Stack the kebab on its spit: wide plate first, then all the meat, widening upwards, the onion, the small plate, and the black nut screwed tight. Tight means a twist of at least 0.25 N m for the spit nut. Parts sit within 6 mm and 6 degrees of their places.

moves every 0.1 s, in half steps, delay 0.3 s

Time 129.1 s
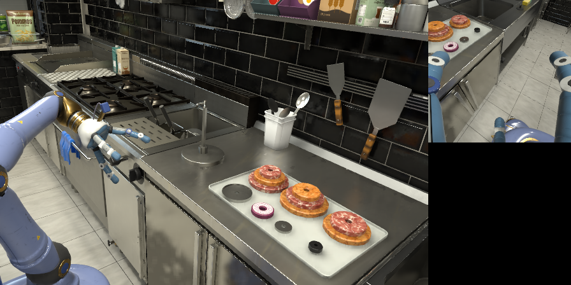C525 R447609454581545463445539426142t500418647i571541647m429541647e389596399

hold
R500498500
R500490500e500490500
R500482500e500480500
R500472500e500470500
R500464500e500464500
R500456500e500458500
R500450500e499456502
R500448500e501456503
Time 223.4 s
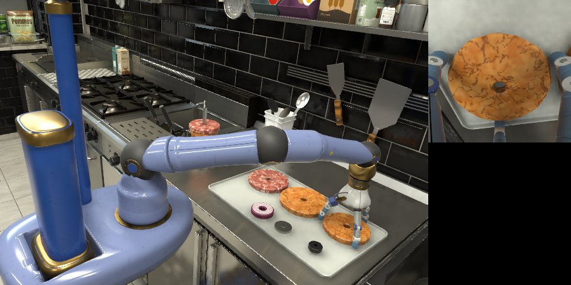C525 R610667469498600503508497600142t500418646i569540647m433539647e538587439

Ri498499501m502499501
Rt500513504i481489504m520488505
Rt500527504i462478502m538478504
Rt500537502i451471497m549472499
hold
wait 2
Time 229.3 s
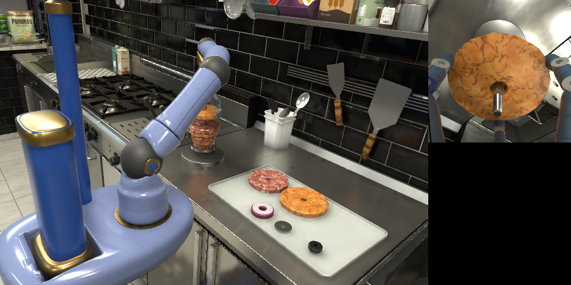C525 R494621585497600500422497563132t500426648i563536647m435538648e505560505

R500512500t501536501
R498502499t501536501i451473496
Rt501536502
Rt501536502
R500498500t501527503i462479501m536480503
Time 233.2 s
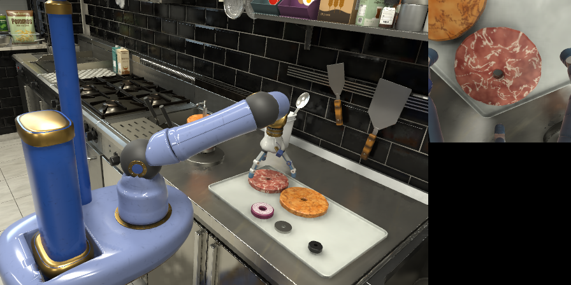C525 R559659532497600499409497542142t500408640i579546641m421546641e535574461

R504520502
hold
hold
R501500498
hold
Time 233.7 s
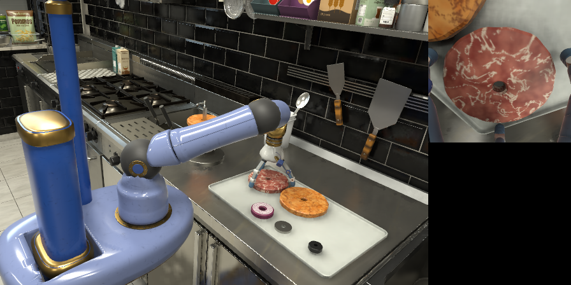C525 R559667532496600499408497540142t500408640i579546641m421546641e536577462

hold
hold
Rt500505503i497498502m504498503
hold
Rt500504503i497498503m504497503
Rt500503502i497499502m505497503
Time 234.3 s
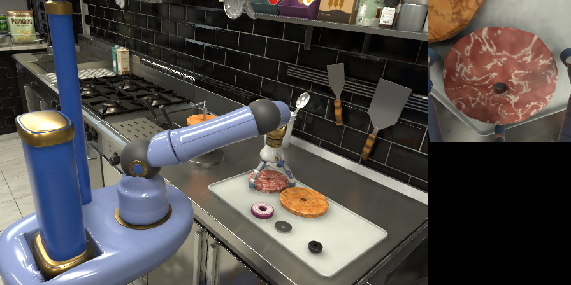C525 R559668532497600499408497540142t500409641i579545641m422545642e536577462

Rt500503502i497498503m505497503
Rt500503502i495498503m501500500
Rt500503502i495497503
Rt500500499i497498501m502499501
Rt500512503i481489506m520488507
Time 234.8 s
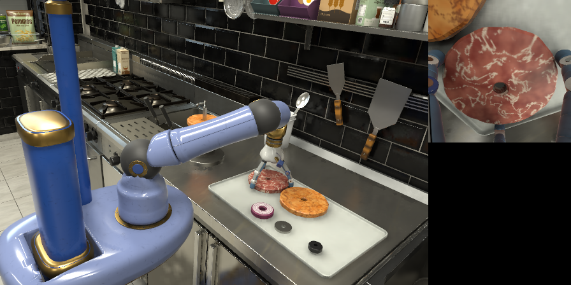C525 R559667532497600499408497540142t500415645i574543645m426543644e536577462

Rt500526506i464479507m538477508
R500500500t500536507i450472505m550470505
Rt500535506
Rm549472504
Ri452474504
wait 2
R500480500
R496454503e494484495
R483428516500498500500
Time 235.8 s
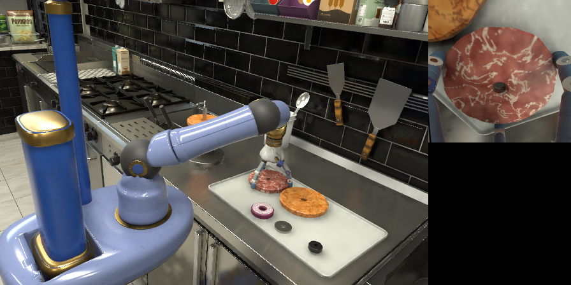C525 R559667532497600499408498540142t500417646i571541646m429541646e536577462

R464414529500494500500
R448410539500490500500
R439412544500486500500
R438416545500484500500e478468527
R440418546499484502500
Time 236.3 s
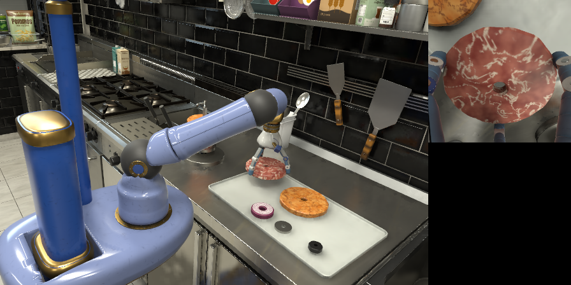C525 R553650537497600499407498536142t500417646i571541646m428541646e532569464

R445418544499484502500
R449416542500482500500
R449414542502482501500
R447416545502482501500
R443422548500482500500e475488548
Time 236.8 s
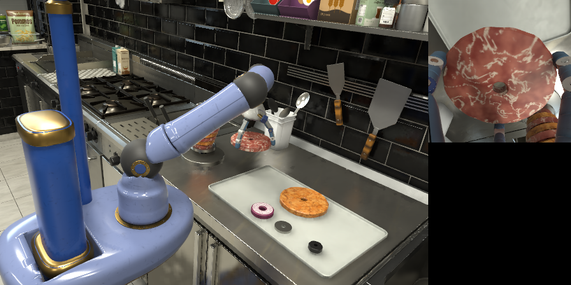C525 R538628549498600498402498522142t500418646i571541646m428541646e525560472

R434426553500480500500
R430436553500482500500i453472505m549472504
R425444553500484500500
R421454557500484500500
R417464562500484500500
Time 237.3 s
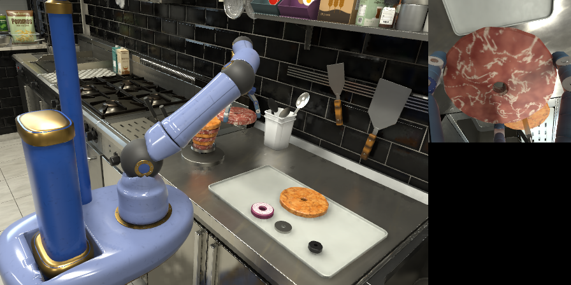C525 R523609561498600498400498505142t500418646i571541646m428541646e517556484

R415474565500488500500
R418482564500490500500e448518575
R431488555
R449494542
R472496522502498501500
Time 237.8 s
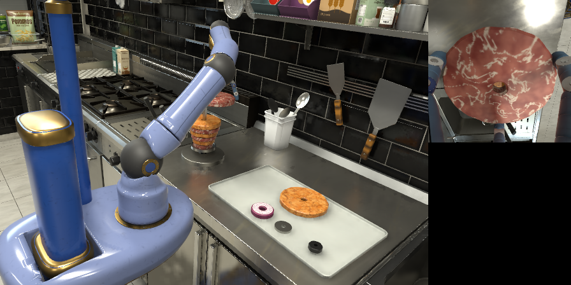C525 R502600578498600497400498493142t500417646i571541646m428540646e504557503

Rt499535506i454472505m550472504
R500498500
hold
R498500499
R501512498
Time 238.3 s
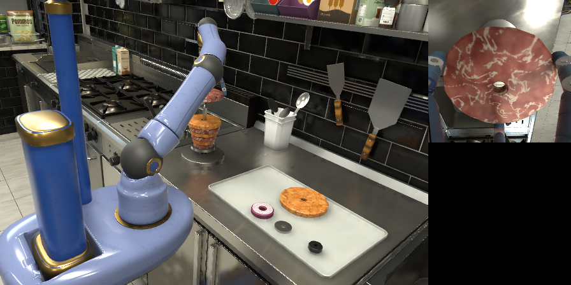C525 R495600583497600497400497491142t500417646i571541646m429540646e499559509

R503526499
R503536499
R503538499
R502538501
R502538501
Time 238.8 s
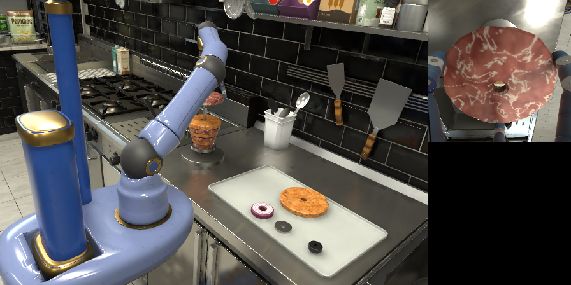C525 R495605584497600498400497491142t500417646i571540646m429540646e501560508

R500540500e518514495
R498542499t499536506i453474505m547471504e520516496
R498544499
R496538498
R496532498
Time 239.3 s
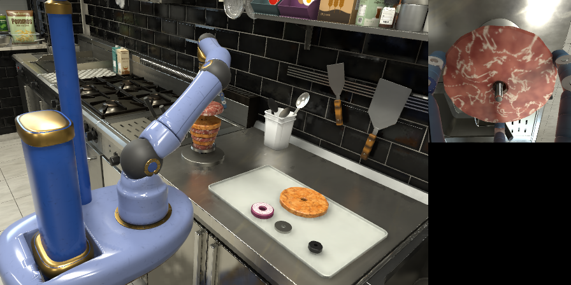C525 R496617583497600497400497491142t500417646i572540646m430540646e506563507

R498524499
hold
R498500499
hold
hold
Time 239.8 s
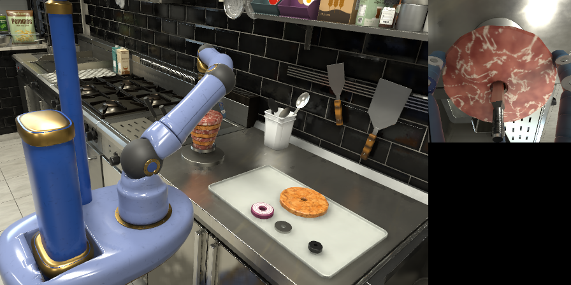C525 R495624583498600498400497491142t500417646i572540646m430540646e508565506

R498500499500502500500t499518505i477488506m524486506
Rt500499500i500500501m500500501
R500498500500502500500i501500500m499500500
Rt500500501i501501500m499501500
Rt500499500i500501499m499501499
R498494499i501501499m498501499
R498470499500498500500t500493495i506505495m494504495
R498444499t500489492i510508491m490506492
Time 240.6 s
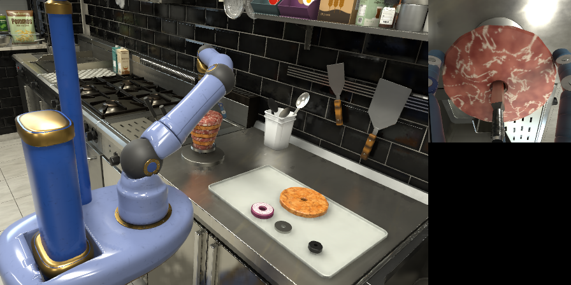C525 R495624583498600498400497492142t500413645i575541645m427542646e508565506

R502420496t500490492i509507492m490506492
R510414489
R534436466500506500500e506478474
R563466444500510500500e535480446
R581504428500516500500e553484428
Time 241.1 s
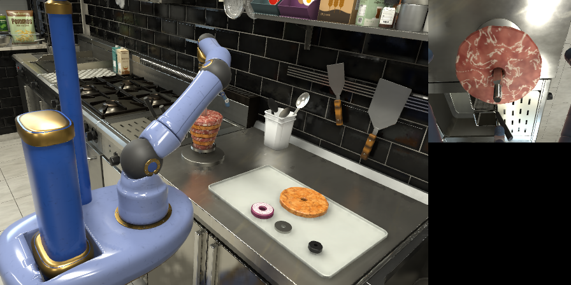C525 R495612583498600498400497491142t500403637i584548637m417547638e505562506

R585534426498518499500t500501501
R585548426497520501500
R587550427499522502500
R585550426500526500500
R582550427500526500500e534506430
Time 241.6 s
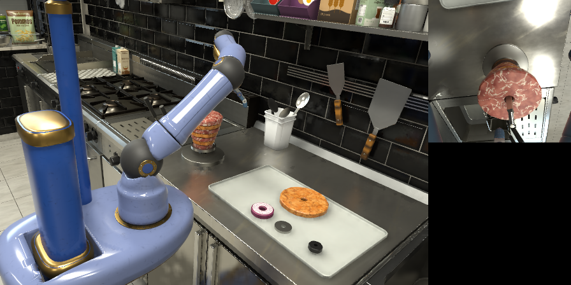C525 R513610567498600498400498503142t500402636i585549636m415549637e513557492

R579550425498526499500e531510433
R580552421498528499500
R580556423500528500500
R581558426500528500500
R583558425500528500500e524522447
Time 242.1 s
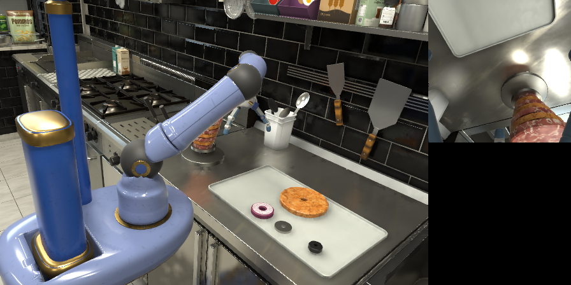C525 R536625546497600499404498529142t500402637i585549636m415549637e524557468

R586554424500528500500
R585554421500528500500
R585552421498526499500
R587550422498522499500e517532460
R587546422498520499500e518536462
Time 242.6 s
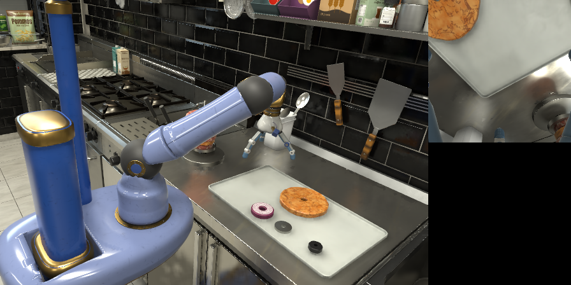C525 R557640526496600500415497552142t500402637i585549636m415549637e529563454

R582546422501520498500e517536464
R575544428501516498500
R560536440499510497500
R544524455499506497500
R523512476
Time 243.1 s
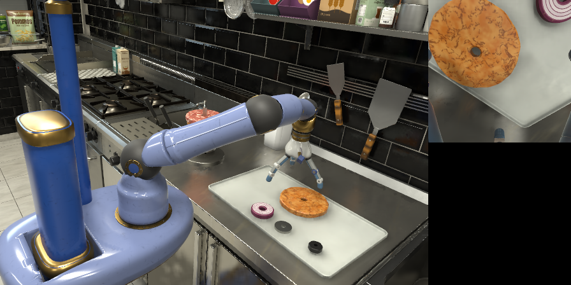C525 R579653506496600501426496567142t500402637i585549636m415549637e534572445

hold
hold
hold
hold
R501520498
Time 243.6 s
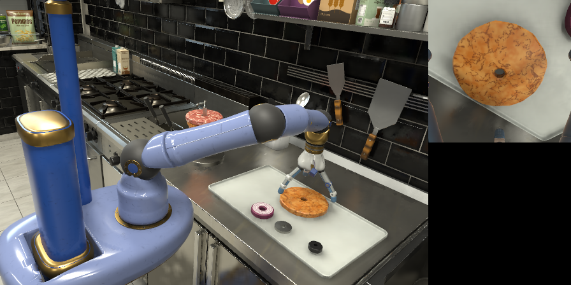C525 R585656500497600501428497569142t500402637i585549636m415549637e535574443

R501540498
R501548498
R500544500
R499532502500500500500e509522500
R499522502
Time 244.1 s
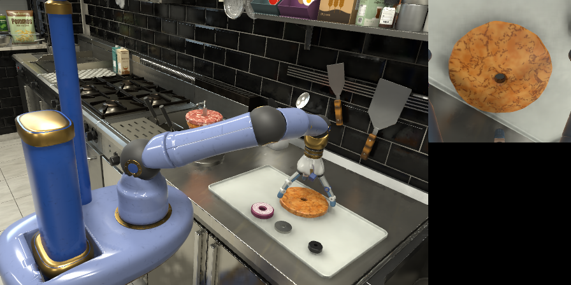C525 R585663500497600500428497569142t500402637i585549636m415549637e536577443

R500510500
hold
hold
R500500500
Rt500503502i497499502m503499502
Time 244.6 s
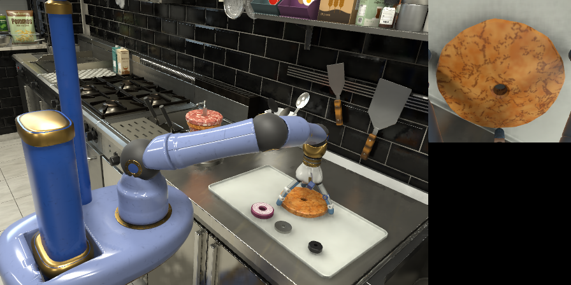C525 R585668500497600500428497569142t500402637i585549636m415549637e537580443

Rt500505504i496497504m505498504
Rt500505504i496497504
Rt500505503i496497503m504497503
Rt500505503i495497504m505497504
Ri495498503
Rt500503502i496498503m504498503
Rt500503502i495498503m501500500
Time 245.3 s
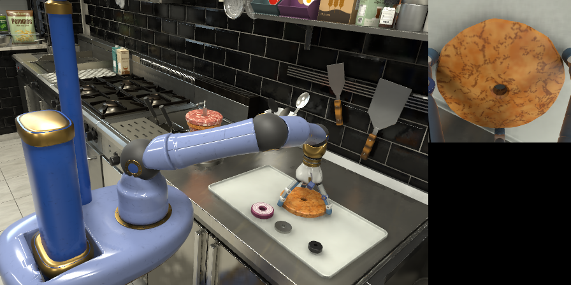C525 R585668500497600500428497569142t500410642i580546641m421545641e537580443

Rt500499499i499500500m502499501
Rt500510503i484491506m518489507
Rt500524507i467480509m537479510
Rt500535507i453473507m550471507
Rt500534507m549472507
R501498498
R498480499
R492456503i454473507
R473436523500496500500
